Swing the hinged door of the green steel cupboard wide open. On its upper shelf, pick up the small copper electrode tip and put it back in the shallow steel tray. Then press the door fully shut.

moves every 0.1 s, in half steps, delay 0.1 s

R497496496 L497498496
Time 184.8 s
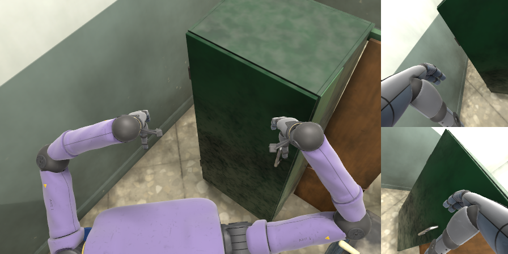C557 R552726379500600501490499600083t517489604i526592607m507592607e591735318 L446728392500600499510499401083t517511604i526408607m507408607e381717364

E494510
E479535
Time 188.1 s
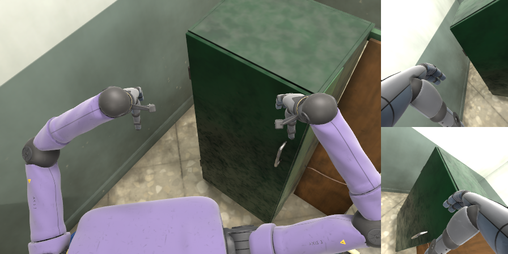C557 R552698380500600501490499600083t517489604i526592607m507592607e588697304 L446700393500600499511499401083t517511604i526408607m507408607e385694357

R496506500501496497500t500509501i500491500m500491500 L499496494502510503500t500491501i500509500m500509500e493492495
R492520507501492497500t500511501i500488500m500488500 L500496496505520504500t500489501i500512500m500512500e482486489
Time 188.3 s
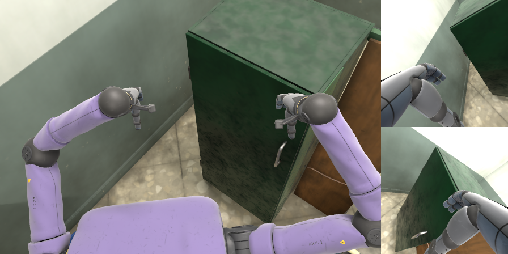C557 R552698379500600501490499600083t517489604i526592607m507592607e588697304 L446699392500600500510500401083t517511604i526408607m507408607e385694357

R492532511502490495500t500513501i500488500m500488500 L500496496508530507500t500487501i500512500m500512500e472480483
R492536511502488495500t500512500i500489500m500489500 L500498496508534507500t500488500i500512500m500512500e469480481
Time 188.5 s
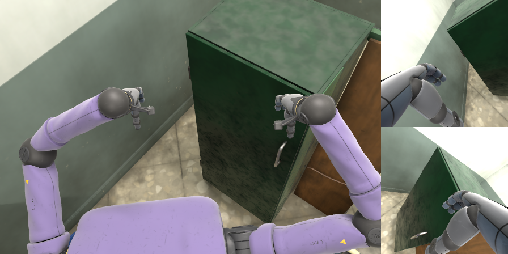C557 R551701381502600502487499599069t517498606i526583607m507583607e589699306 L446699392498600502501502400069t517502606i526417607m507417607e381691355

R492534511503486494500t500512500i500488500m500488500 L502498495508536507500t500488500i500512500m500512500e469482481
R492536511503486494500t500503500i500496500m500496500 L504500495508538507500t500498500i500501500m500500499e473492488
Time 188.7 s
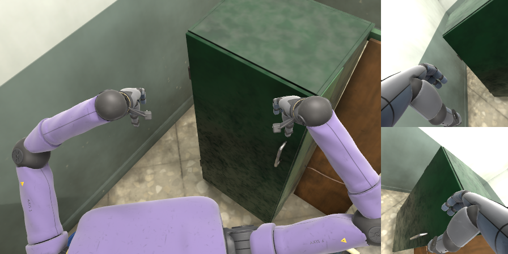C557 R551705382504600502482499598056t517505606i526576607m507576607e591702307 L446699392495600505487505401055t517495606i526424607m507424607e378689353

R492536511503486494500t500511499i500493499m500496499 L504502495510538506500t500488499i500507499m500504499
R495534512504486495500t500504500i500495500m500495500 L504504495510538506500t500496500i500505500m500505500
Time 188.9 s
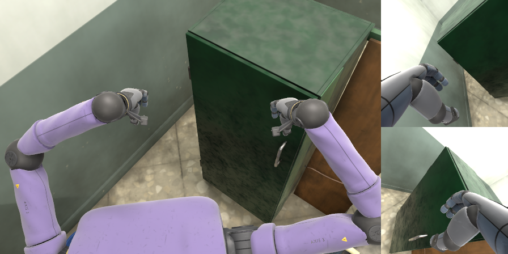C557 R550708384506600503478498598048t517509606i526572607m507572607e591703307 L447700392494599508477507403048t517491606i526427607m507427607e377689352

R497534511504486495500 L506506494509538504500t501488499i500511499m500506500
R497534511505486493500t501513498i500489498m500494499 L507508496509538504500t500501500i500503500
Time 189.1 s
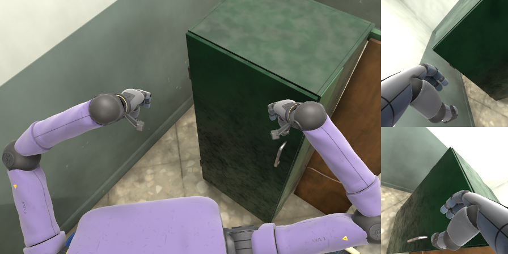C557 R550714386508600506472497596040t517513605i526569606m507569606e593708309 L448701392493599514460510409040t517486605i526431606m507431606e373691353

R496534509505486493500t500499500i500499500m500499500 L508510493509538504500
R496534509506486494500t500498500 L508512493508538502500
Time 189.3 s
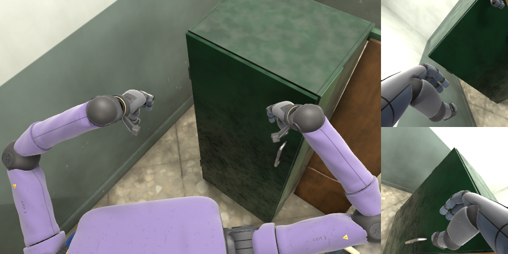C557 R550717387510599507468496595035t517515605i526566606m507566606e593710310 L449701392494598517450512414034t517483605i526433606m507433606e373693354

R498532508506486494500 L510514494510536501500
R499532507507486492500 L513518495510536501500
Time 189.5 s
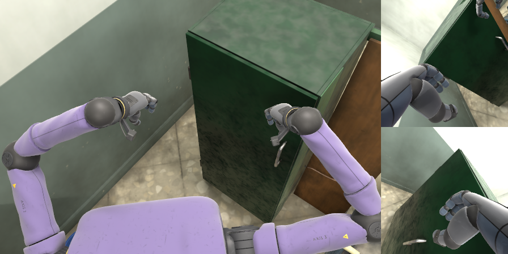C557 R550721388511599510463495593034t517516605i526566606m507566606e594713311 L450703392495598521438514423038t517487605i526433606m507433606e371696355

R502532508508484493500 L514520492512538500500
R501532506508484493500 L516520491511538499500e483532510
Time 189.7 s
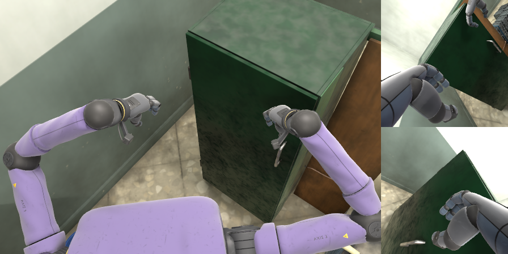C557 R550724390514598513458494591037t517514605i526567607m507567607e595718312 L452705391497597525428516432039t517487605i526433606m507433606e369699356

R501534506508486493500 L517522493511538499500e490530510
R501532506509486491500 L516522491512536500500e494538515
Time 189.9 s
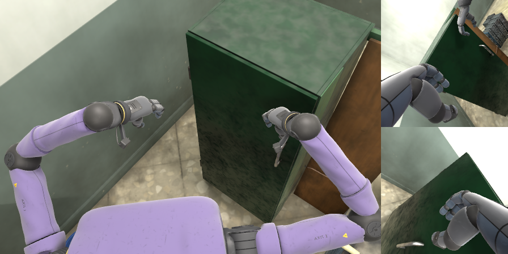C557 R551729391516597517451493587038t517514605i526567607m507567607e596728316 L454708391503595530418519447039t517487605i526433606m507433606e367704358

R503534505511486491500 L519528489513536499500e495542516
R504534503511486491500 L522530490514536497500
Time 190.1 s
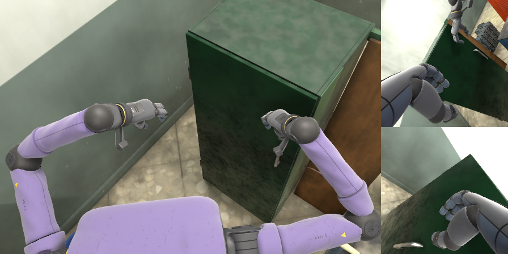C557 R551733392518596521446491584038t517514605i526567607m507567607e596737318 L456711390507594534411521459039t517487605i526433606m507433606e367708359

R504538503511486491500 L524534489514536497500
R504536503512486489500 L524534489514536497500
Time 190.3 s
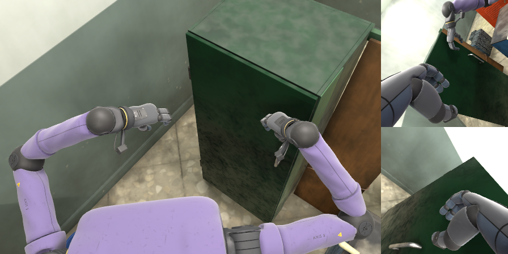C557 R552736393519595525443489581038t517514605i526567607m507567607e595742320 L459714390511592537408523470039t517487605i526433606m507433606e366710360

R504536503514484488500 L526538485514536497500
R505538502514484488500 L528540484516536496500
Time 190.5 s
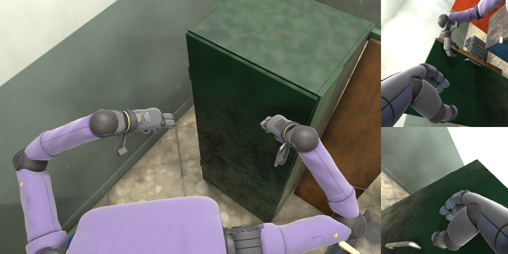C557 R552740394521593530438488578038t517514605i526567607m507567607e594751321 L462718389517590540405526483039t517487605i526433606m507433606e366715362

R506540499516486488500 L531542482518534495500
R505540497518486487500 L536546482518532495500
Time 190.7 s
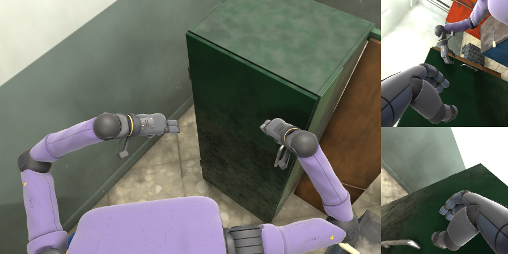C557 R553745395523590537433487573038t517514605i526567607m507567607e591759321 L465722388524587542404528498039t517487605i526433606m507433606e367721363

R504542495517486486500 L538550481519534494500
R504544495517486486500 L539550480519534494500
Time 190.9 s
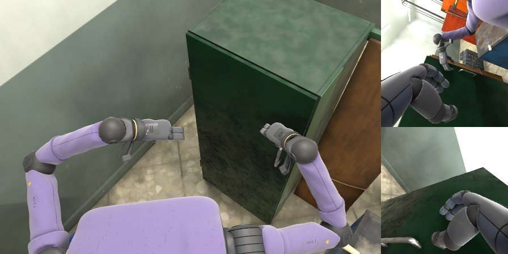C557 R554750395525585546428485567038t517514605i526567607m507567607e587771318 L470729386533583545406529515039t517487605i526433606m507433606e369729365

R505546493521486484500e461572467 L542554477521532493500
R506548490522486483500e454572459 L546556472524528493500e521548504
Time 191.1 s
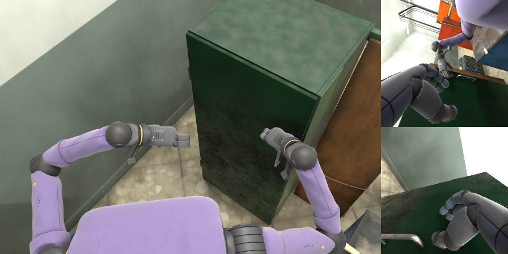C557 R554754395526582551424485564038t517514605i526567607m507567607e585774316 L474733384539580546408530526039t517487605i526433606m507433606e370732365

R505550488521486481500e454566450 L547560469526528493500e523546503
R504552486523486480500e452560442 L550560467527528494500e524536502
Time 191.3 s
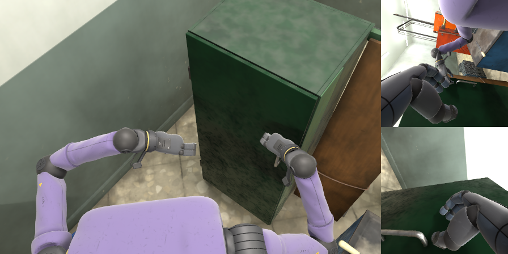C557 R555761394529574561419485557038t517514605i526567607m507567607e578786308 L481741381547573549413529541039t517487605i526433606m507433606e373739366

R503554485523486480500e445556435 L554564465527526494500e530536504
R504558482525486479500 L556566462529526495500
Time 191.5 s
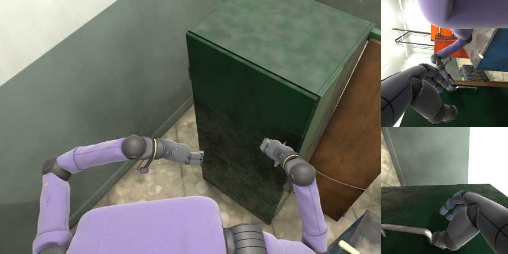C557 R556767393530566568415486551038t517514605i526567607m507567607e572792301 L486747378554567551419526552039t517487605i526433606m507433606e376743366

R502562478526486476500 L558568456530526497500
R499562478525486475500 L560568455530524497500
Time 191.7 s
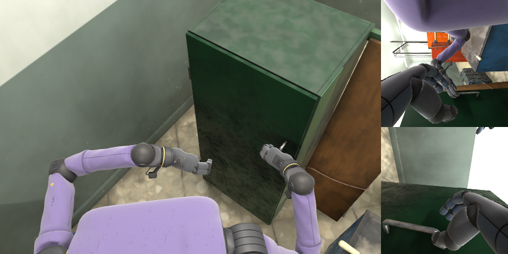C557 R557773392531557576412488545038t517514605i526567607m507567607e565797292 L493755374560561552425521563039t517487605i526433606m507433606e381747367

R498564476525486475500 L562568451532522496500
R498568476526488476500 L563566449531520499500
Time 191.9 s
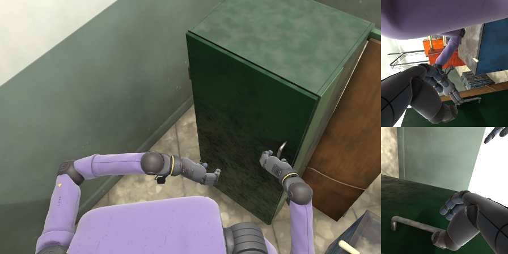C557 R557780390532547582409492540038t517514605i526567607m507567607e559799283 L500762369565554553431514571039t517487605i526433606m507433606e387752366

R503560489522490478500e451508449 L551554453525516500500
R508550509516492484500 L538538465519512501500
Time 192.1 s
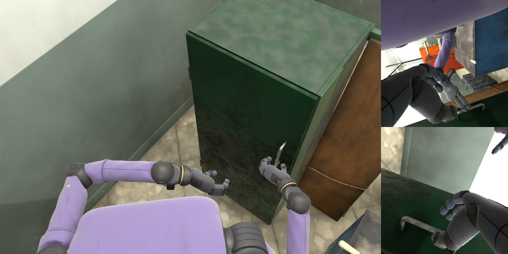C557 R557787388532537587407496536038t517514605i526567607m507567607e553799276 L507769364569548554436505577039t517487605i526433606m507433606e393756366

R512536534509496491500 L519520480512506500500
R516524549
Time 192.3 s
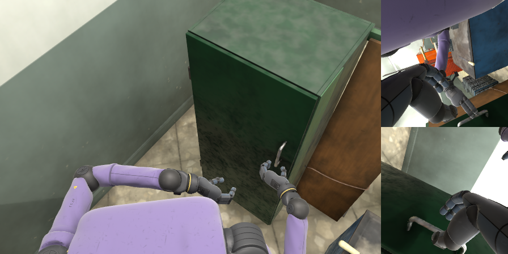C557 R558792390532530590406499534038t517514605i526567607m507567607e552800277 L511773361571545554439500580039t517487605i526433606m507433606e395757365

R514512545
R511508533
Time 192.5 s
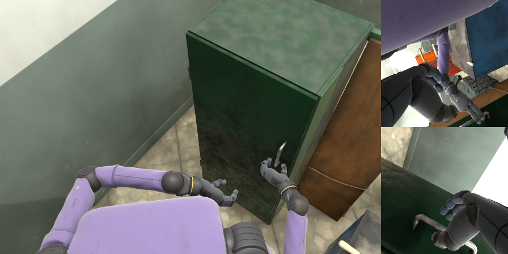C557 R560795396532530590406500533038t517514605i526567607m507567607e554801282 L511773361571544554440500580039t517487605i526433606m507433606e395757365

R507502517
R502498503
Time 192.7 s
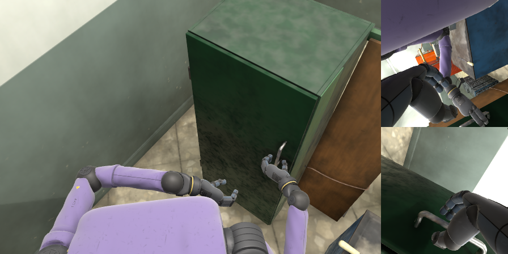C557 R561795399532530590406500533038t517514605i526567607m507567607e555801284 L511773361571544554439500580039t517487605i526433606m507433606e395757365

hold
hold
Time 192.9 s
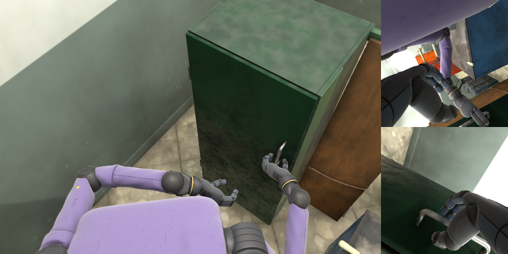C557 R561796399532530590406500533038t517514605i526567607m507567607e555801284 L511773361571544554439500580039t517487605i526433606m507433606e395757365

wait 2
R496494497 L498496497
R495494496
hold
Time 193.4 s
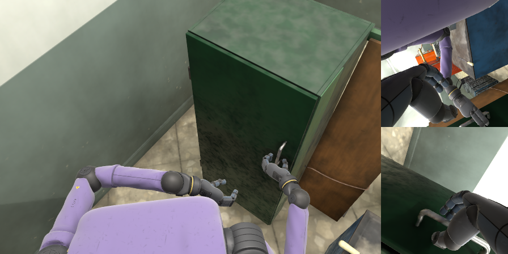C557 R561795399532530590406500534038t517514605i526567607m507567607e555801284 L511773361571544554439500580039t517487605i526433606m507433606e395757365

L498496497
R499496498
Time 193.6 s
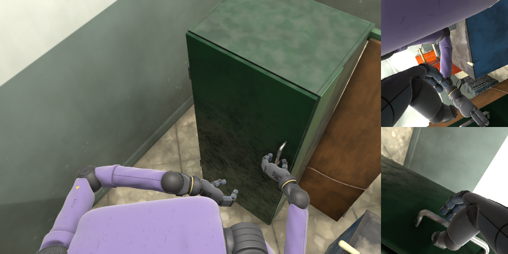C557 R561795399532530590406500534038t517514605i526567607m507567607e555801284 L511773361571544554439500580039t517487605i526433606m507433606e395757365

Rt500505500i500495500m500495500
hold
Rt500505500i500495500m500495500
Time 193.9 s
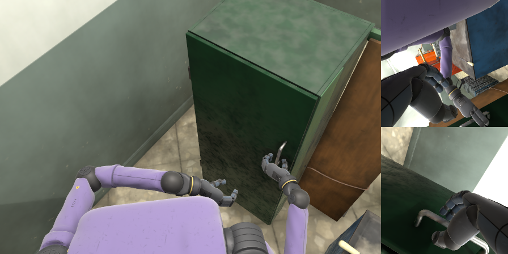C557 R561795399532530590406500534033t517516605i526565607m507565607e555801284 L511773361571544554439500580039t517487605i526433606m507433606e395757365

Rt500504500i500495500m500495500
Rt500503500i500495500m500495500
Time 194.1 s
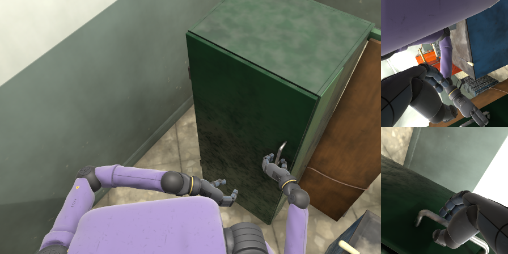C557 R561795399532530590406500534028t517518605i526562607m507562607e555801284 L511773361571544554439500580039t517487605i526433606m507433606e395757365

Rt500503500i500495500m500495500
Rt500503500i500495500m500495500
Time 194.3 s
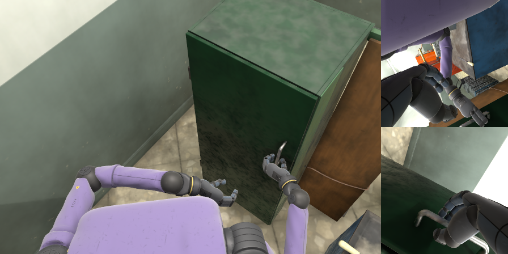C557 R561795399532530590406500534022t517520605i526558607m507558607e555801284 L511773361571544554439500580039t517487605i526433606m507433606e395757365

Rt500504500i500495500m500495500
Rt500504500i500495500m500495500
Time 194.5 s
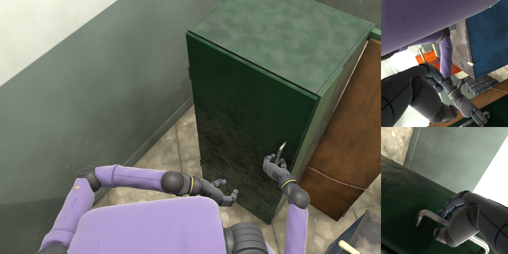C557 R561795399532530590406500534017t517522605i526555607m507555607e555801284 L511773361571544554439500580039t517487605i526433606m507433606e395757365

Rt500504500i500495500m500495500
Rt500504500i500495500m500495500
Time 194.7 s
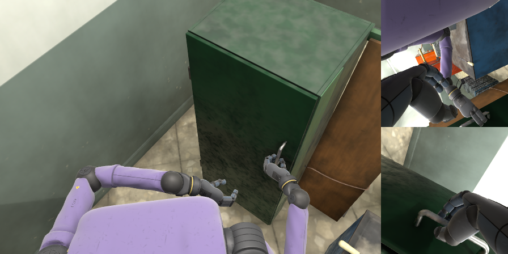C557 R561795399532530590406500534011t517525605i526552607m507552607e555801284 L511773361571544554439500580039t517487605i526433606m507433606e395757365

Rt499504500i500495500m500495500
Rt499504500i500497500m500495500
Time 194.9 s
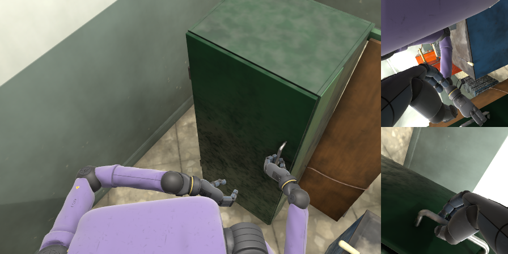C557 R561795399532530590406500533007t517527606i526549607m507549607e555801284 L511773361571544554439500580039t517487605i526433606m507433606e395757365

Rt500504500i500501500m500495500
Rt500501500i500499499m500499499
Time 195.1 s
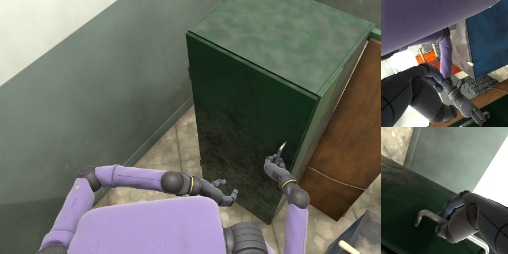C557 R561795399532530590406500533004t517528606i526548607m507548607e555801284 L511773361571544554439500580039t517487605i526433606m507433606e395757365

R492496491502498499500t501513495i500490495m500494497
R482496480503496498500t503526488i500481489m500489495
R472496470508492498500t505536479i500474483m500485492
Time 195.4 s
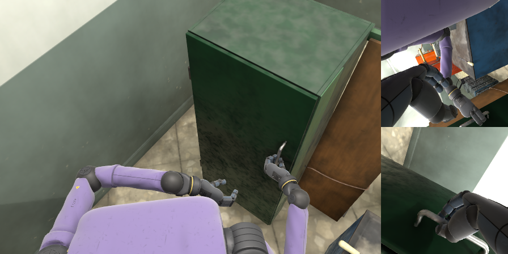C557 R560795398531529590406500533001t517530605i526547606m507547606e554801283 L511773361571544554439500580039t517487605i526433606m507433606e395757365

R461496460510490497500t505533480e472502463
R447498450513488495500t504529483m500487493
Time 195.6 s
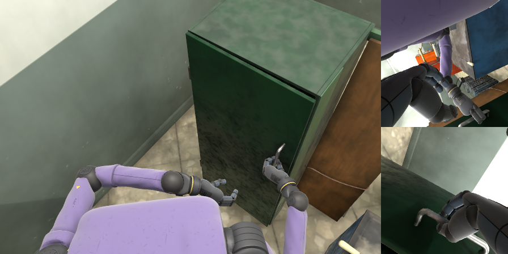C557 R557795396528526592404499530000t517538602i526543605m507543605e552801279 L511773361571544554439500580039t517487605i526433606m507433606e395757365

R441498444518486495500t504523487i500478484
R435498442518482495500i500477484
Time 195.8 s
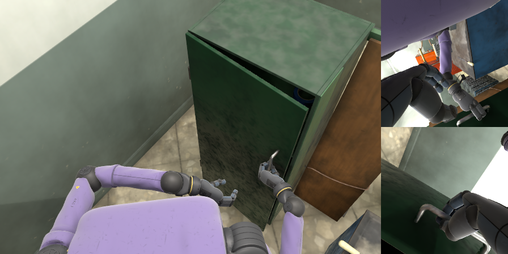C557 R551795391525521595403500525000t517540601i526543605m507543605e547801273 L511773361571544554439500580039t517487605i526433606m507433606e395757365

R432498444518482495500t504523486i500476483m500487493e473478439 L498498497
R438498450516484496500e486474446 L498498497
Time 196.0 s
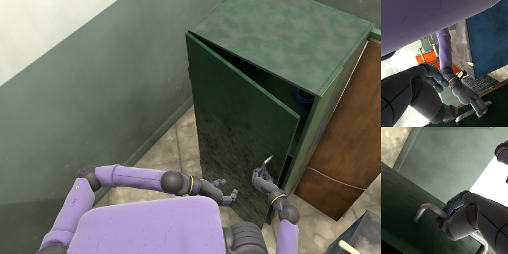C557 R546795387520516597402499521000t517540602i526543605m507543605e545800270 L511773361571544554439500580039t517487605i526433606m507433606e395757365

R446498457514486497500t504523486e498474455
R459500463512490498500m500486492e496480468
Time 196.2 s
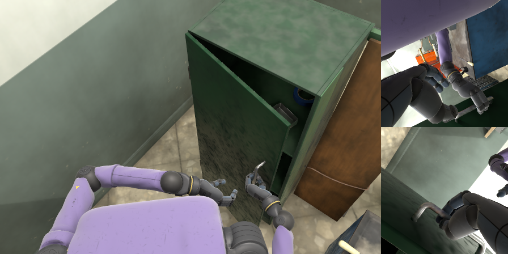C557 R537795382514508599401499514000t517540602i526543605m507543605e543797262 L510773361571544554439500580039t517487605i526433606m507433606e395757365

R469498469508490498500e498484476
R483498478503494498500t505525484i500477484m500487493e501490486
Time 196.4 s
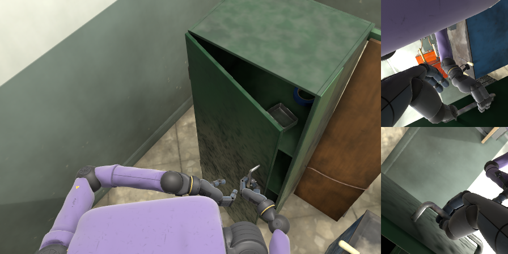C557 R532795380511504599401499511000t517540602i526543605m507543605e542795260 L511773361571544554439500580039t517487605i526433606m507433606e395757365

Re504494491
Rt505525484
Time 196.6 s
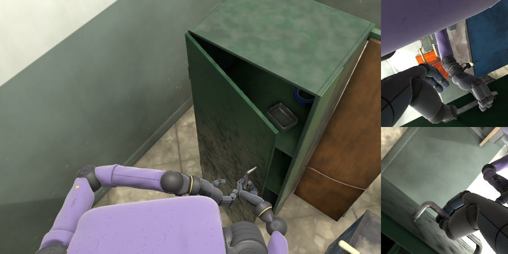C557 R531795379510503599400500510000t517540602i526543606m507543606e542795260 L511773361571544554439500580039t517487605i526433606m507433606e395757365

hold
Rt504521488i500480487m500489494
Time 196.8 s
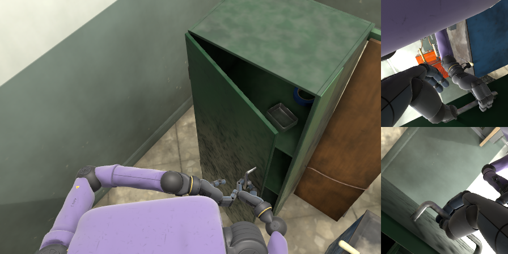C557 R531795379510503599400500510000t517541602i526544606m507544606e543795259 L511773361571544554439500580039t517487605i526433606m507433606e395757365

R497496486t501508496i500492496m500496498
R492494482t500499500i500501500m500501500
R488492475502500499500t500497500i500503500m500503500
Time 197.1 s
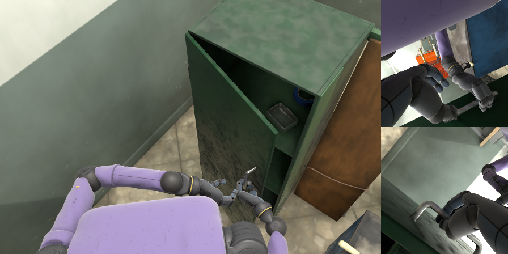C557 R530795378509503599400500509000t517540602i526545606m507545606e542795259 L511773361571544554439500580039t517487605i526433606m507433606e395757365

R490490466t500495500i500503499m500503499
R493494456500500500500t500481502i500515498m500514499
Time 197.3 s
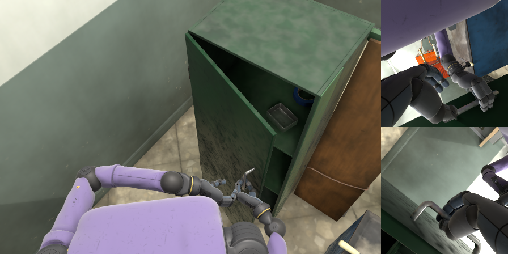C557 R529795377510503599400500510000t517539602i526549608m507549608e541794258 L511773361571544554439500580039t517487605i526433606m507433606e395757365

R501496449498498501500t500475502i500517497m500514497
R519496444492496502500t500479502i500513496m500513496
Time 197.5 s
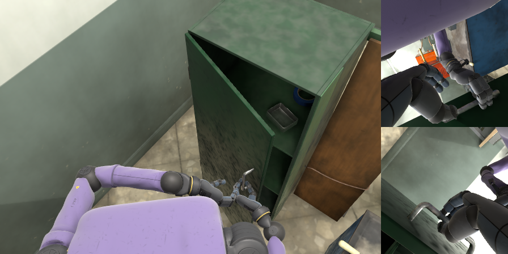C557 R528794373510503599401500510010t517532603i526557608m507557608e539793254 L511773361571544554439500580039t517487605i526433606m507433606e395757365

R534496451488496502500t500492501i500506499m500506499 L500498500
R548490459483494503500i500500501m500500501 L508504507
